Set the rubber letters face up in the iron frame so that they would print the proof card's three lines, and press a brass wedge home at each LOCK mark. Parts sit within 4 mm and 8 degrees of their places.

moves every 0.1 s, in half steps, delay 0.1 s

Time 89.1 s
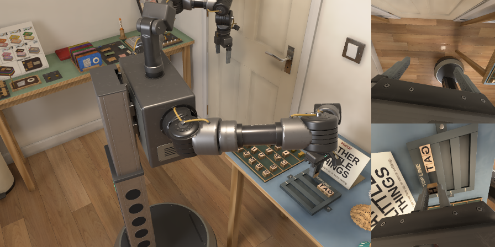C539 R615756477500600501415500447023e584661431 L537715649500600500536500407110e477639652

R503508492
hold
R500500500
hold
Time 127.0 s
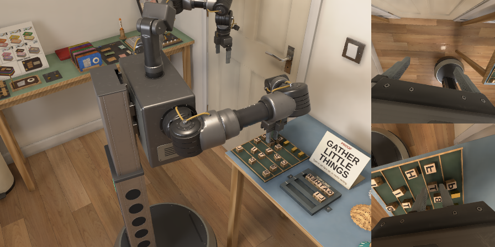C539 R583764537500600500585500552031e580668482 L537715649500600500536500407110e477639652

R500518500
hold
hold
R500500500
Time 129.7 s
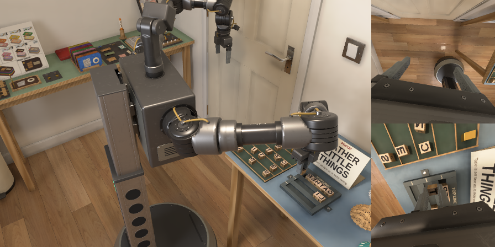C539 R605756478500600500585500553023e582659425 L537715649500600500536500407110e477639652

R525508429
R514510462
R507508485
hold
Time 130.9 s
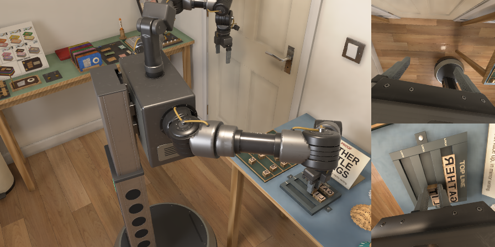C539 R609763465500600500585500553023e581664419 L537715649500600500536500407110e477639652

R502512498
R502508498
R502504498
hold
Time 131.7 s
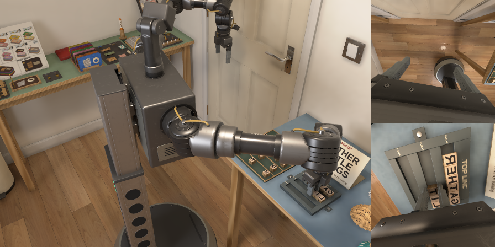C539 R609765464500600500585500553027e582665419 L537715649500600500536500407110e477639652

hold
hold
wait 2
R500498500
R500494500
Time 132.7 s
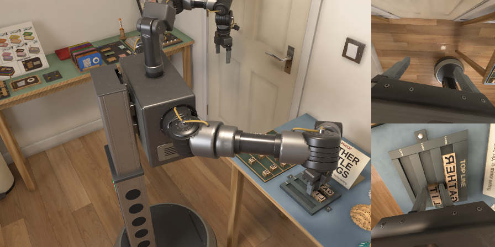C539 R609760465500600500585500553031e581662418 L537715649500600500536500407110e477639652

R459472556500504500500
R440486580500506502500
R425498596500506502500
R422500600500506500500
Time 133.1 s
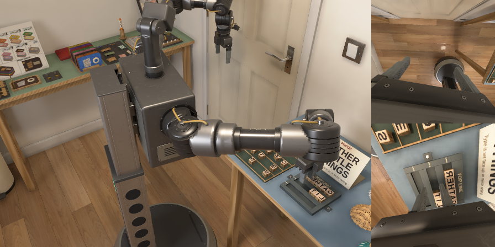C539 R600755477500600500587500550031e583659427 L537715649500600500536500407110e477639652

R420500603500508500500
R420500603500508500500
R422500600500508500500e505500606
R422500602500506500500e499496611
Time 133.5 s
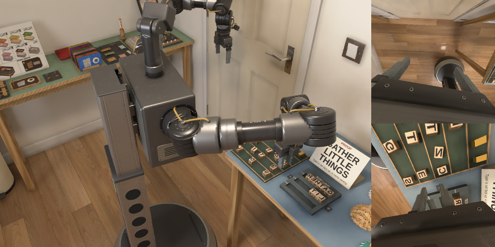C539 R583756498501600500589500545031e585659447 L537715649500600500536500407110e477639652

R431502589500506502500
R443506570500506502500
R464508546
R484508522
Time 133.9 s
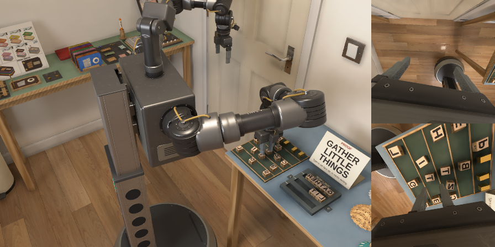C539 R570756515500600499591500541031e584661464 L537715649500600500536500407110e477639652

R497506506502500500500
hold
R500500498
hold
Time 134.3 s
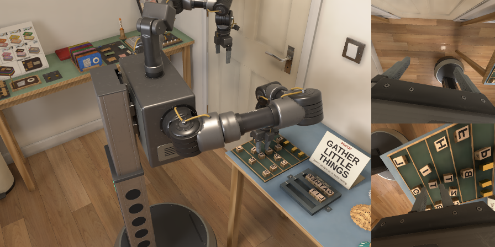C539 R569757517500600500591500541031e584661465 L537715649500600500536500407110e477639652

hold
R500512500
R500526498
R500536498
R500536500
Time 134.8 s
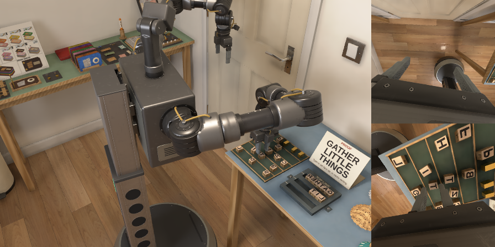C539 R569761517500600500591500541031e585665465 L537715649500600500536500407110e477639652

R498528500
R500518500
R500508500
hold
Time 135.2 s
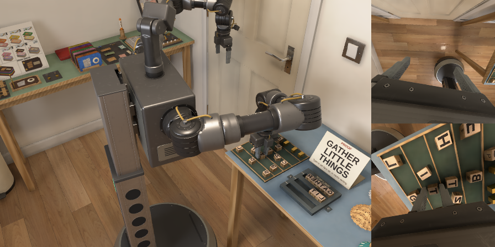C539 R569766517500600500591500541031e585668466 L537715649500600500536500407110e477639652

hold
R500500500500500500469
hold
hold
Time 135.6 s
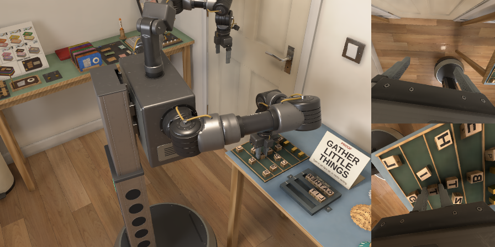C539 R569766517500600500591500541024e585668466 L537715649500600500536500407110e477639652

hold
hold
R500496500
R500490500
R500472500
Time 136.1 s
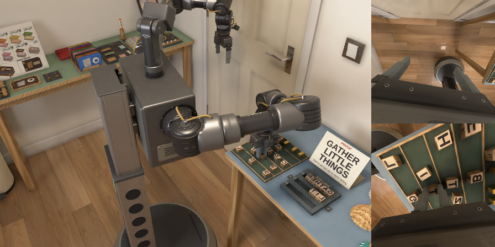C539 R569765517500600500591500541023e585667466 L537715649500600500536500407110e477639652

R500456496
R509452487500498500500
R519460472
R543476447500496500500
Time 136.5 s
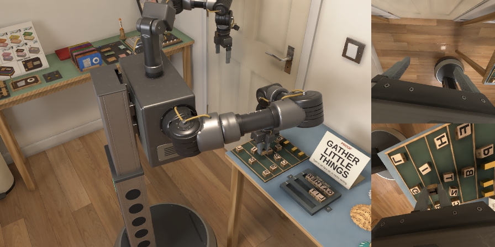C539 R571757514500600500591500542023e585661461 L537715649500600500536500407110e477639652

R561492424500494500500
R571500408500492500500e502490403
R577500402500492500500e497490406
R577500404500494500500
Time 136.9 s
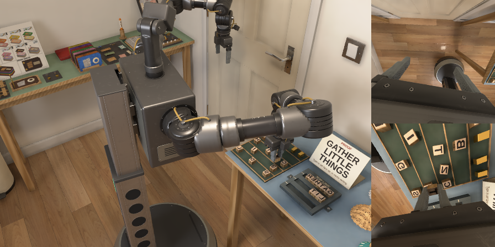C539 R585756497500600500588500547023e585659443 L537715649500600500536500407110e477639652

R577498404500494500500
R575500404498492500500
R575502406498492500500
R560506422500494500500
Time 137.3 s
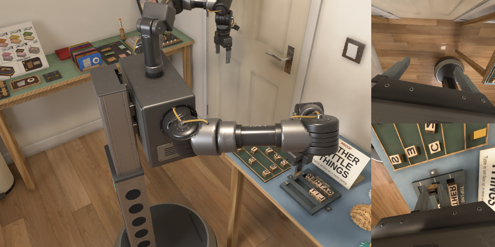C539 R600756477499600500586501551023e583659426 L537715649500600500536500407110e477639652

R545508443500496498500
R523510470
R509508489
hold
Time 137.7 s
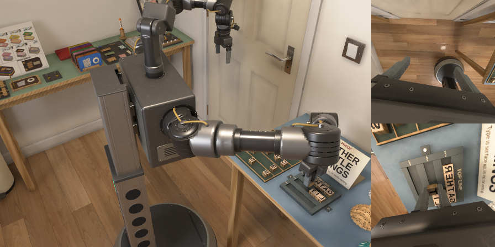C539 R606758469500600500585500553023e581660421 L537715649500600500536500407110e477639652

R500502500
hold
hold
R500508500
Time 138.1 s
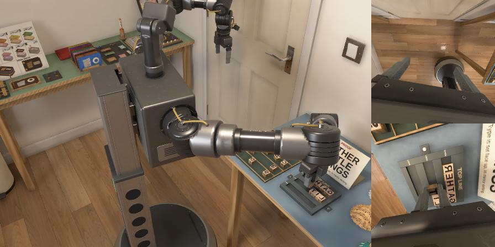C539 R606758469500600500585500553023e582661421 L537715649500600500536500407110e477639652

R500518500
R500526500
R500526500
R500522500
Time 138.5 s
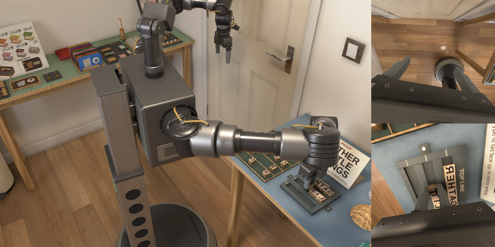C539 R607762469500600500585500553023e582663422 L537715649500600500536500407110e477639652

R500518498
R502512498
R502506496
hold
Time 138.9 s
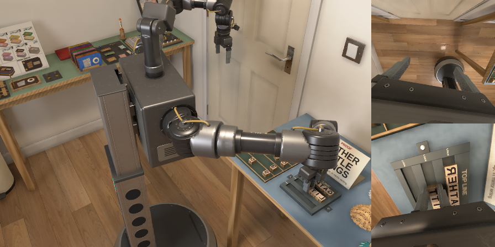C539 R607765469500600500585500553023e582665422 L537715649500600500536500407110e477639652

R500502498
hold
R500500500
R500500500500500500515
R500500500500500500508
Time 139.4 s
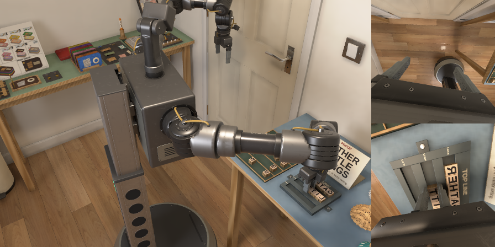C539 R607765469500600500585500553023e582665422 L537715649500600500536500407110e477639652

hold
hold
hold
hold
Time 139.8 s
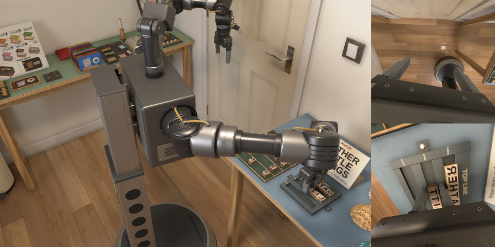C539 R607765469500600500585500553031e582665422 L537715649500600500536500407110e477639652

R500498500
R500496500
R500490500
R498474500e498480500
R496458502e496468498
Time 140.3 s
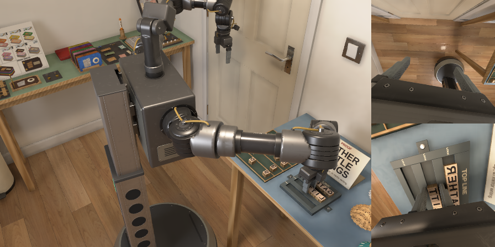C539 R607764469500600500585500553031e582664421 L537715649500600500536500407110e477639652

R484454516
R465464532
R445480556
R429492572500502500500
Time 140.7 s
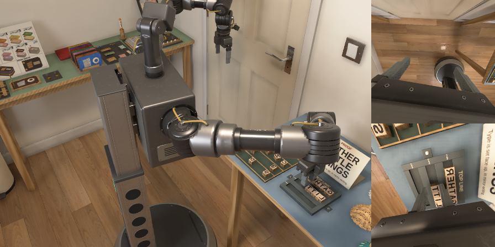C539 R602756473500600500585500553031e582659424 L537715649500600500536500407110e477639652

R418500581
R416500583500502500500
R414500583500502502500e510496583
R414500583500502502500
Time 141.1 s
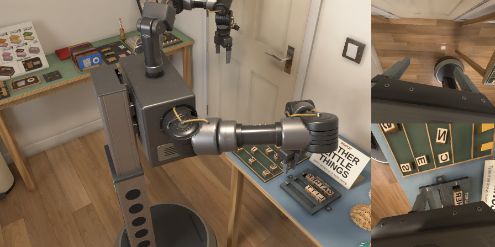C539 R586756490501600500586499552031e585659438 L537715649500600500536500407110e477639652

R414500583
R414500583500502500500
R416500583
R416500583502502502500
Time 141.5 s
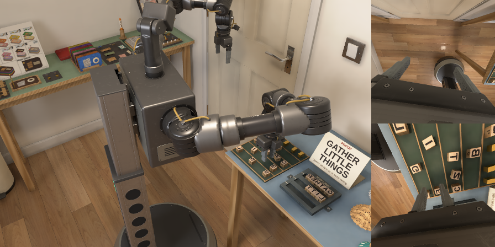C539 R568756507501600499586500550031e585659459 L537715649500600500536500407110e477639652

R416500581502502502500
R419500579e474500603
R434504563500502500500
R451506547
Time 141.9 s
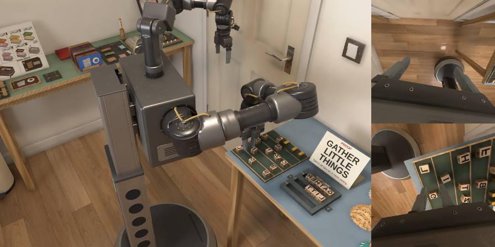C539 R551756523500600500587500549031e580660480 L537715649500600500536500407110e477639652

R473508527
R491508509
hold
hold
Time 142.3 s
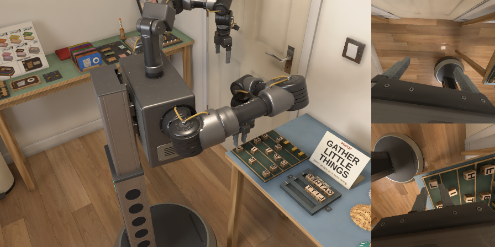C539 R546757528500600500587500549031e578662485 L537715649500600500536500407110e477639652

hold
hold
R500512500
R500526498
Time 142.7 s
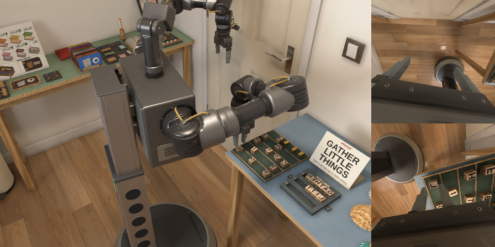C539 R546757528500600500587500549031e578662484 L537715649500600500536500407110e477639652

R500534498
R500534500
R500528502
R500518500
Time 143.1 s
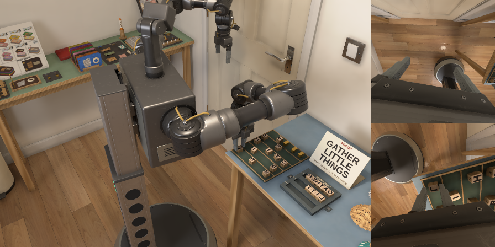C539 R546764528500600500587500549031e579668485 L537715649500600500536500407110e477639652

R500508498
hold
R500500500
hold
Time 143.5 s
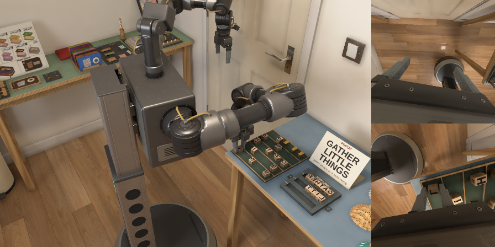C539 R546766528500600500587500549031e579669485 L537715649500600500536500407110e477639652

R500500500500500500469
hold
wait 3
R500496500
R500490500
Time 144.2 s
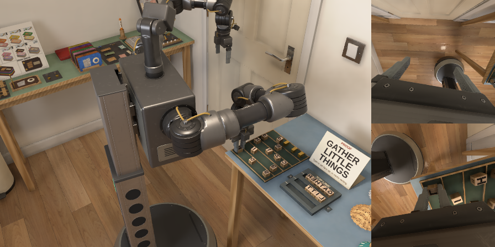C539 R546766528500600500587500549023e579669485 L537715649500600500536500407110e477639652

R500472500
R502458498
R511454489
R526460475
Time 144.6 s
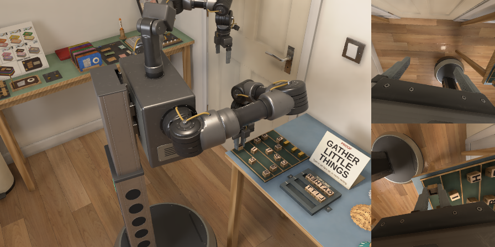C539 R546760528500600500587500549023e579663483 L537715649500600500536500407110e477639652

R551476449
R577492428500498500500
R592500412e527490385
R597500408500498500500e518488382
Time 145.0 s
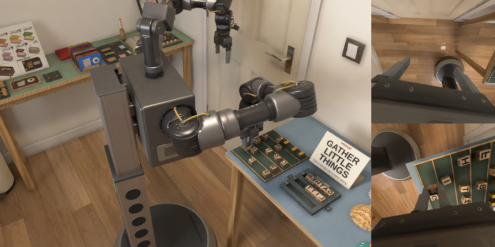C539 R558756517500600500587500550023e584660465 L537715649500600500536500407110e477639652

R597500408500498500500
R597500406
R599500406500498498500
R599500406500496498500
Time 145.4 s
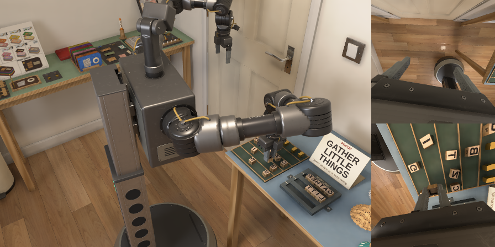C539 R579756497500600501586500551023e585659440 L537715649500600500536500407110e477639652

R597500408
R592500412498498500500e487496433
R577504428498498500500e489494455
R557508448e493500469
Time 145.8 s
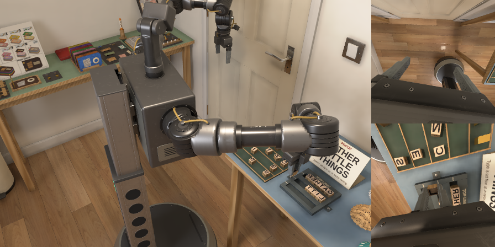C539 R598756478499600500585500552023e583659426 L537715649500600500536500407110e477639652

R531508471
R511508489
hold
R500502502
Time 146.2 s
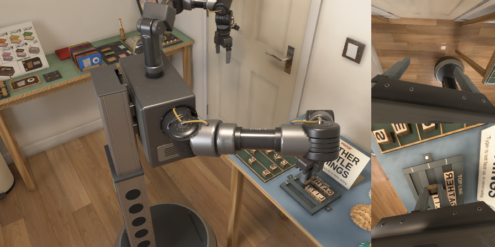C539 R604758473500600500585500553023e582660424 L537715649500600500536500407110e477639652

hold
R500500500
R500502500
R498510500
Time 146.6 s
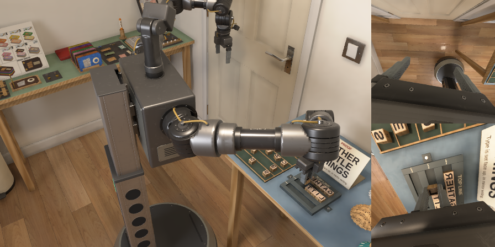C539 R604758473500600500585500553023e582660424 L537715649500600500536500407110e477639652

R498518500
R500524500
R500526500
R500522498
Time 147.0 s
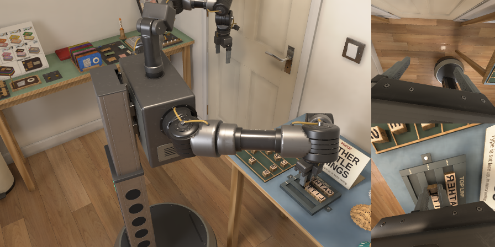C539 R604762473500600500585500553023e583663425 L537715649500600500536500407110e477639652

R500516498
R502510498
R502508498
R502504498
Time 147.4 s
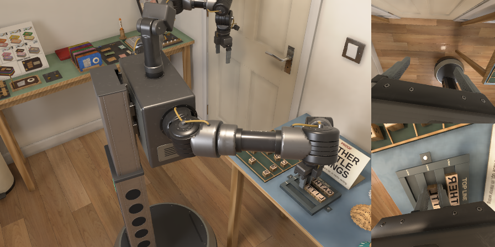C539 R604765473500600500585500553023e583665425 L537715649500600500536500407110e477639652

hold
hold
R500500498500498500514
R500500498500498500508
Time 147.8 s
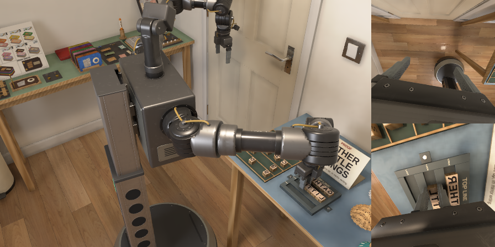C539 R604765473500600500585500553023e583665425 L537715649500600500536500407110e477639652

hold
hold
hold
R500496500
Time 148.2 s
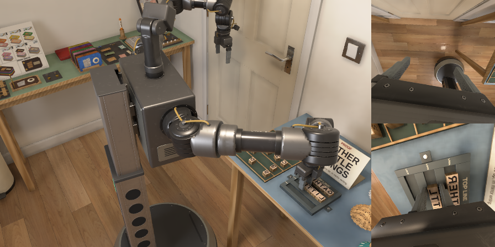C539 R604765473500600500585500553031e583665425 L537715649500600500536500407110e477639652

R500490502
R498474502
R496458504
R484454516
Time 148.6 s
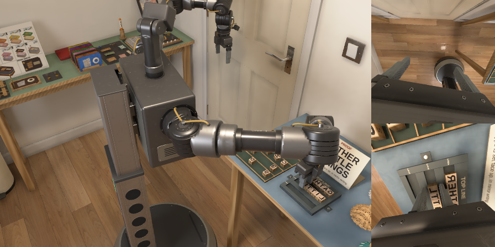C539 R604761473500600500585500553031e583662424 L537715649500600500536500407110e477639652

R465464532
R443480554500498500500
R428494568
R419500579500498500500e511492567
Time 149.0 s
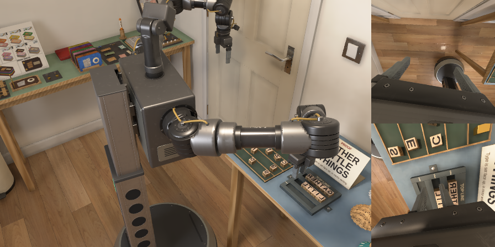C539 R594756483500600500584500554031e583659429 L537715649500600500536500407110e477639652

R421500576500498500500e511496569
R434502563e508502561
R450508545500498502500e505508550
R472510523
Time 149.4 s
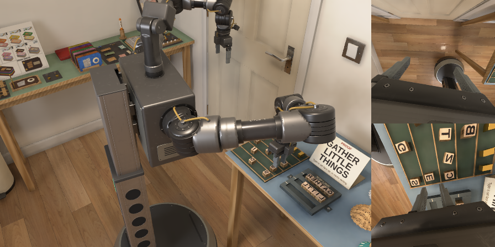C539 R580756496500600500583500555031e585659443 L537715649500600500536500407110e477639652

R491506509
R500504502
hold
hold
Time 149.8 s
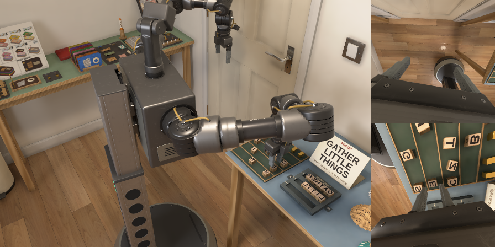C539 R579757497500600500583500555031e585660444 L537715649500600500536500407110e477639652

hold
R498512500
R498526500
R500534500
R500534498
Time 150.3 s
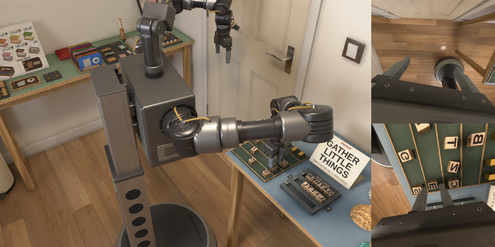C539 R579762498500600500583500555031e586663445 L537715649500600500536500407110e477639652

R500528498
R500520500
hold
hold
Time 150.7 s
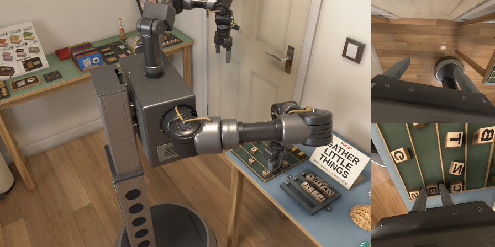C539 R579766497500600500583501555031e586666445 L537715649500600500536500407110e477639652

hold
R500500500500500498469
hold
hold
hold
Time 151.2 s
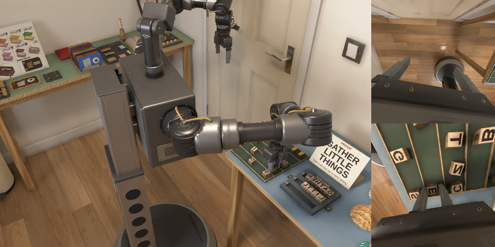C539 R579766498500600500583500555024e586666446 L537715649500600500536500407110e477639652

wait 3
R500496500
R500490500
R500472500
R500458498500502500500
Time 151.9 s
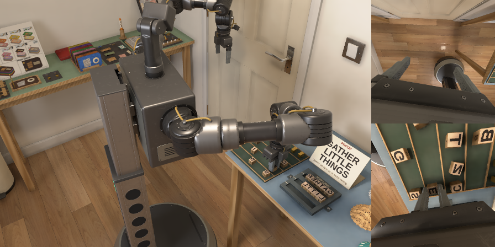C539 R579765498500600500583500556023e586665445 L537715649500600500536500407110e477639652

R504452496500512500500
R505460493500528502500
R513476489500554500500
R520492482500580500500e498498480
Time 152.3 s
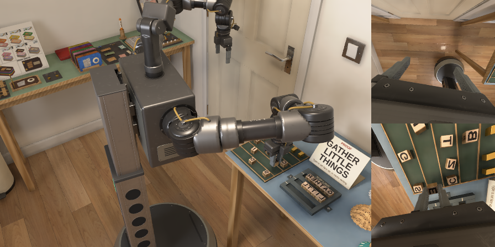C539 R579756497500600500590500543023e585660442 L537715649500600500536500407110e477639652

R524500479500596500500e499504474
R526500477500602500500e499508472
R526500477500604500500e499508470
R526500477500604498500
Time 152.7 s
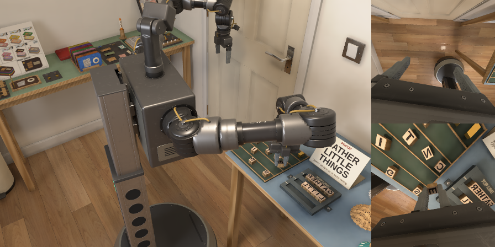C539 R585756492500600500597500476023e585661437 L537715649500600500536500407110e477639652

R524500477500602498500
R526500477500604500500e498506476
R526500477500604500500e496490482
R526500477500604500500e496492482
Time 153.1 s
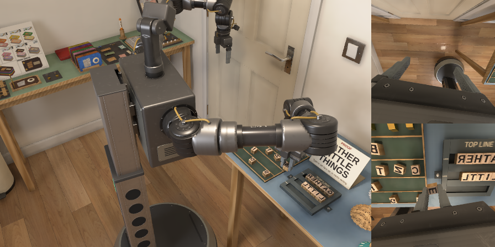C539 R590756488500600500555500417023e584662432 L537715649500600500536500407110e477639652

R526498477500604498500e496498482
R526500477500604500500
R526500477500604500500
R524500477500604500500e497496486
